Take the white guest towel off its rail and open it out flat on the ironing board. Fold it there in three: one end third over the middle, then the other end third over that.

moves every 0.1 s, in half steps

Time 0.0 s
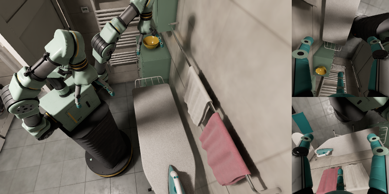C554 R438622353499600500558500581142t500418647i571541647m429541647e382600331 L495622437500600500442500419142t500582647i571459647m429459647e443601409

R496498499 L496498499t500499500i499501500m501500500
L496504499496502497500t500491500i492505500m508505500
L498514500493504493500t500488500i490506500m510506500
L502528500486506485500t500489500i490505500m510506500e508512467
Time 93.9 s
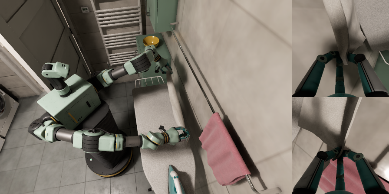C554 R549707340583545534545411507000t500494648i500509646m491504648e430662314 L538707467564574482423563487000t500508647i505493647m494494648e484635415

hold
hold
hold
hold
hold
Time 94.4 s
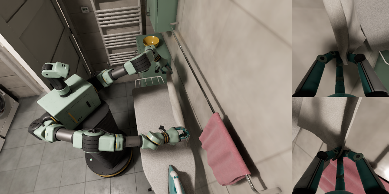C554 R549707340583545534545411507000t500494648i500509646m491504648e430662314 L538707467564574482423563487000t500508647i505493647m494494648e484635415

hold
hold
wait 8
R490506498 L490504500
R484518497500500502500 L484514499
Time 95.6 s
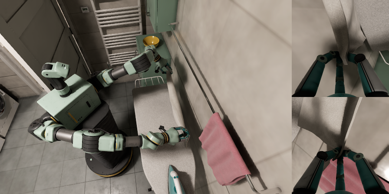C554 R548707340583545534545411508000t500494648i500509646m491504648e430663314 L538707467564574482423563487000t500508647i504493647m494494648e484635415

R476532496 L476530498498500500500
R470540495499500504500 L468540496496502497500
R467548494499502504500 L462548497
R463552493499502506500 L458552497496504497500e509510528
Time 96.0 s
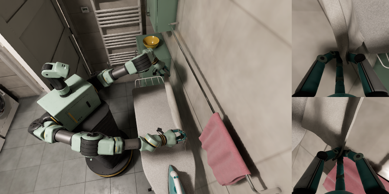C554 R545714339582547533547412508000t500494648i500509646m491504648e429663310 L533714466565573480424564487000t500508647i504493647m494494648e486636417

R460554495 L456552496496504499500
R457552490499500506500 L454552496496504499500
R455550492499500506500 L452550496496504499500
R453548490497500506500 L450548493
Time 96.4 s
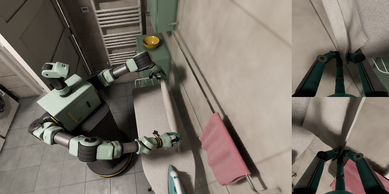C554 R538723338580550533550414508000t500494648i500509646m491504648e427664305 L527723466565573477424564487000t500508647i504493647m494494648e487637423

R453548492497500506500 L450548493496502499500
R453546490499500506500 L450548493496502499500
R453546492499500508500 L450548493
R451546491499500508500 L450546493498504500500
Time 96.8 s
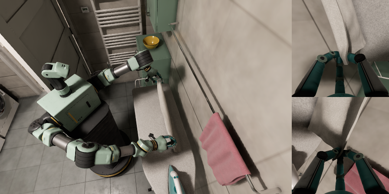C554 R531731336579553532553416509000t500494648i500509646m491504648e425666300 L519731465565572475424564487000t500508647i505493647m494494648e488640429

R450546493499500508500 L450546493498502498500
R450546493499500508500 L450546493498502498500
R450544493499500508500 L448546493498502498500e509524554
R450544493499502508500 L446548493498502498500e506526558
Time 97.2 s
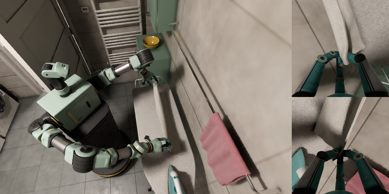C554 R524739335576557531557418510000t500494648i500509646m491504648e423667296 L511739464565571473425564487000t500508647i505493647m494494648e490643437

R449544491499502506500 L448546493498502498500
R451546491499502506500 L448548493498502498500
R451548489497500506500 L450546493498502498500
R453546492497500508500e494516487 L449546491498502498500
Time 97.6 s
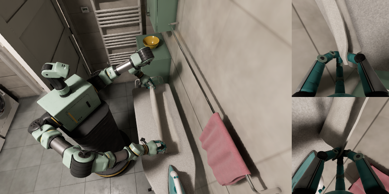C554 R517747334575559530560420510000t500494648i500509646m491504648e421669292 L504747462566570472425565487000t500508647i505493647m494494648e490648447

R451548491e494516487 L449548491499502496500
R451546491499500506500e494516487 L449548491
R451546491499500506500e493520484 L448546493
R451544491499500506500e491524482 L446544493501500496500
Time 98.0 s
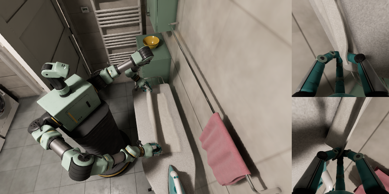C554 R509755333572562530562423511000t500494648i500509646m491504648e420671289 L496756461567569471426567487000t500508647i505493647m494494648e490655459

R451544491499500506500e489526480 L445544492
R449544489499502506500 L445542490501500496500
R449540491499500506500 L443542490501500496500
R447540491499500506500 L443540492
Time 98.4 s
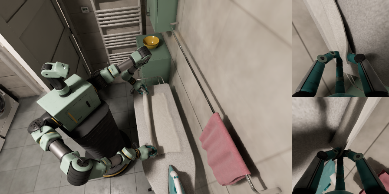C554 R501763331570565529565425511000t500494648i500509646m491504648e418675285 L488763460569567472428568488000t500508647i505493647m494494648e486664472

R445540492 L441540492501500496500
R445538492499500504500 L441536492
R445536490499502504500 L441534492503500496500e445558582
R447532491 L443530492e437552578
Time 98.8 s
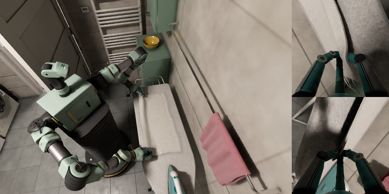C554 R493769329569567528567426511000t500494648i500509646m491504648e415679281 L479769458570566473429570488000t500508647i504493647m494494648e479674486

R455526492499500504500 L451524491502498498500e439544570
R462520495 L459520493
R476510496
L484504497
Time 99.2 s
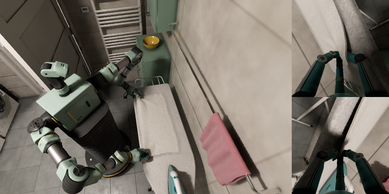C554 R487773329568568528568427511000t500494648i500509646m491504648e412682278 L473773458570566474430570488000t500508647i504493647m494494648e470681496

R492502499
hold
hold
hold
R498494500t500526482i476481476m532482473 L498496500500500498500t500475483i472520474m531521471
